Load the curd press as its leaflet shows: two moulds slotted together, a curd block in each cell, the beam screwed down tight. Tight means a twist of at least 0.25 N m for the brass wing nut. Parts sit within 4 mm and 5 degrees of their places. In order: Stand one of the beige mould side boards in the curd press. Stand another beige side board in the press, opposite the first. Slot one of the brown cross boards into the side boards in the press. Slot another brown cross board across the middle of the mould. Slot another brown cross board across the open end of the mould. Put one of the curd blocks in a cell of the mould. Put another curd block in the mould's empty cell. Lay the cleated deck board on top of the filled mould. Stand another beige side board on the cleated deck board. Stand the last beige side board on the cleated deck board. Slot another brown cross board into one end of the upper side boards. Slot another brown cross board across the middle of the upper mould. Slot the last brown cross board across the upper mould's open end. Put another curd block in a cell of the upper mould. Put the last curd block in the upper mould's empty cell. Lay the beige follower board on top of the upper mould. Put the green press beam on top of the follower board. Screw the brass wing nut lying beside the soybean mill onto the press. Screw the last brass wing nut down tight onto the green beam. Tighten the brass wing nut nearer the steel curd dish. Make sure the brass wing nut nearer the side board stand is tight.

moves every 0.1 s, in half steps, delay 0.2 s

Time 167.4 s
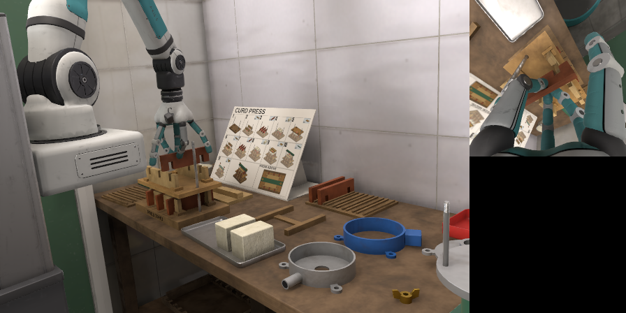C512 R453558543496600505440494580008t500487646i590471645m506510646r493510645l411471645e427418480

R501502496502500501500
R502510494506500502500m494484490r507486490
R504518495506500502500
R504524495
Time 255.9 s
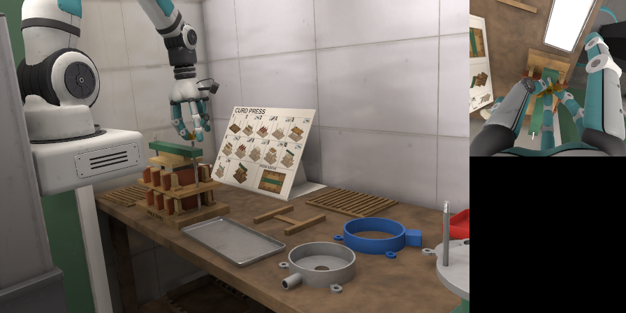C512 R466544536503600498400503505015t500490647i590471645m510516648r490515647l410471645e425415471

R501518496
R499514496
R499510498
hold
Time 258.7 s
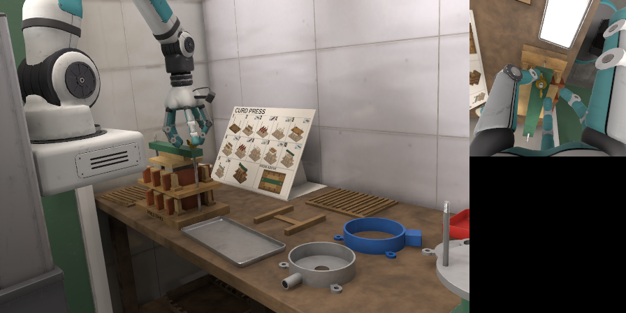C512 R462548534500600500400500504048t500467648i613463629m518525647r482525647l389464631e425415471

R459500513t500503499l499500499
R473500530t500505498
R489500540t500506498
R514498548t500506498
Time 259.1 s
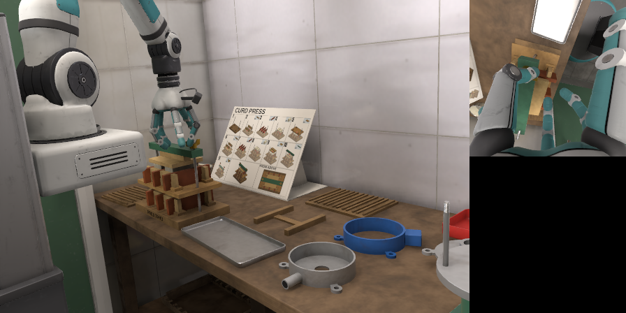C512 R454548533500600500400500505050t500464648i613463629m518525647r482525647l387463629e422414468

R531498536t500503499
R544498515
R546500490t500497501
R537500471t500495502
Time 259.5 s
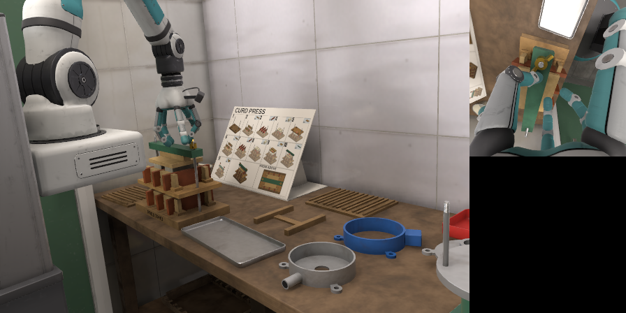C512 R456548541500600500400500505043t500473645i613463629m518525647r482525647l387463629e424416474

R520500458t500494502
R497500453t500494502
R477498458
R462498474
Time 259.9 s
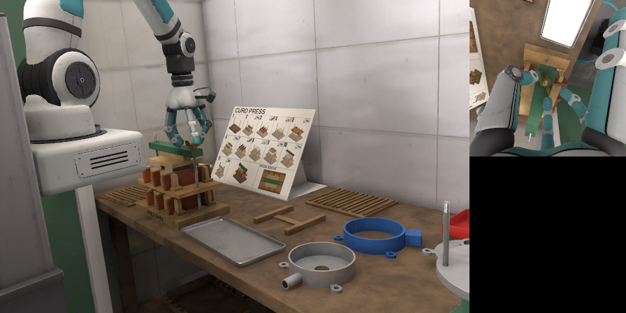C512 R463549537500600500400500504045t500471646i613463629m518525647r482525647l387463629e426416472

R456500494t500501500
R460500516t500503499
R472500532t500505499
R494500542t500506498
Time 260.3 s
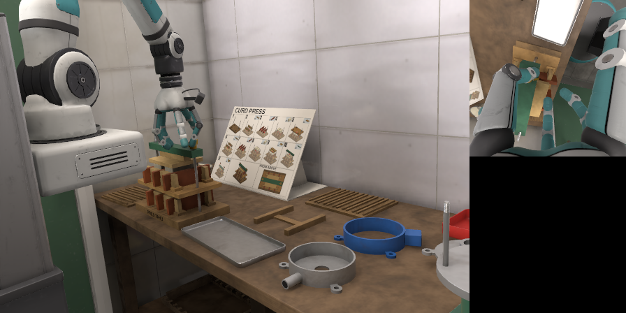C512 R455549532500600500400500504050t500464648i613463629m518525647r482525647l387463629e422414467

R516498546t500505499
R535498531t500503499
R544498513
R544500490
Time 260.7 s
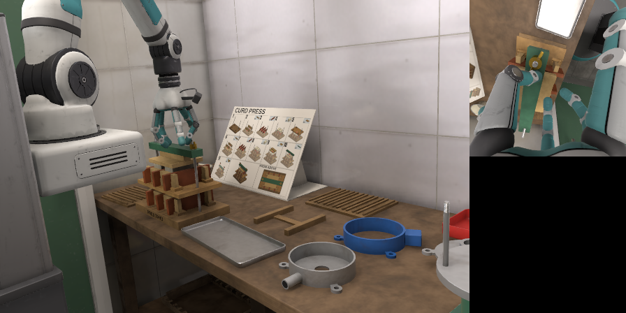C512 R454549539500600499400500505045t500471646i613463629m518525647r482525647l387463629e424415473

R536500469t500496501
R517500455t500494502
R495500453t500494502
R474498461
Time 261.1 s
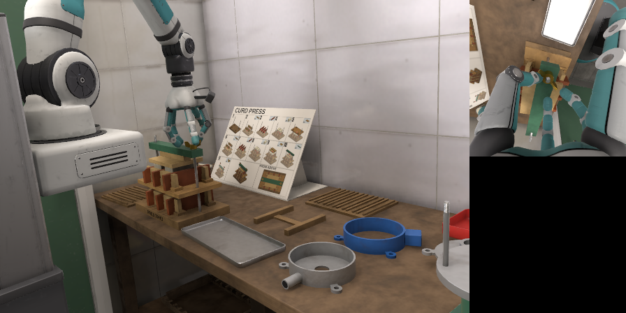C512 R463549538500600500400500504044t500472645i613463629m518525647r482525647l387463629e426416474

R461498476
R457500498
R460500518t500503499
R476500533t500505499
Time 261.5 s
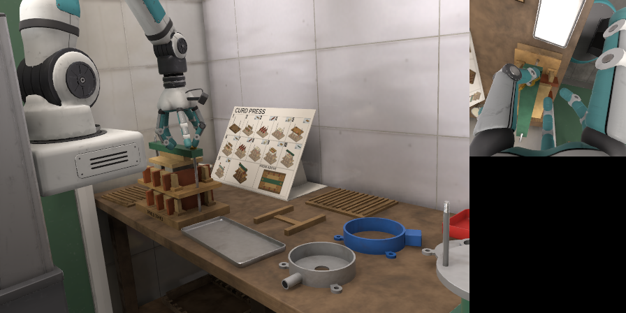C512 R458549532500600500400500504049t500465648i613463629m518525647r482525647l387463629e423414468

R496500543t500506498
R518498545t500505499
R535498531
R545498509
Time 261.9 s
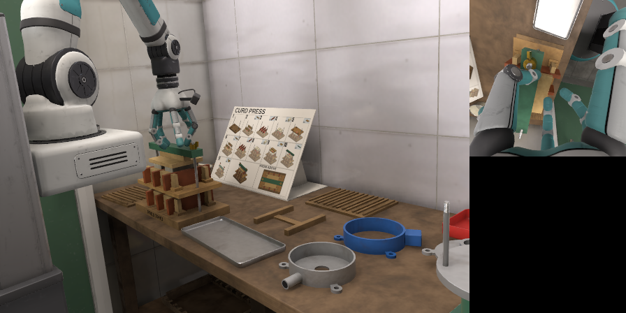C512 R453549537500600499400500505047t500468647i613463629m518525647r482525647l387463629e423415471

R546500486t500497501
R532500468t500495501
R515500456t500494502
R491498458t500494502
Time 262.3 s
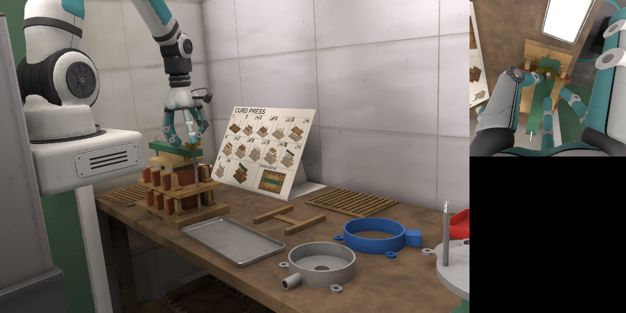C512 R461549540500600500400500505043t500474645i613463629m518525647r482525647l387463629e426416475

R474498466
R479500479
R490500491
Rt500503499
